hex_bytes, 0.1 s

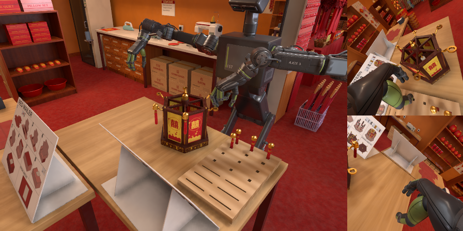R -193 360 1150, 0 100 -2, -69 -1 -72, 53, tips 15 13 124, 24 80 125, 6 81 125, -10 41 66, -22 39 60. L 203 403 793, -1 100 -1, 99 1 -13, 37, tips 15 -20 124, 23 -73 125, 6 -73 126, -10 -40 66, -21 -39 60. Base. Camera 626, 0 50 87, 100 0 0

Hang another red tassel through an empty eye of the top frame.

8008008008008008007338008008008008008008008008008008008008008008008098C38D38037F984B9BE800800800800800800800800800800800800800800800800800800
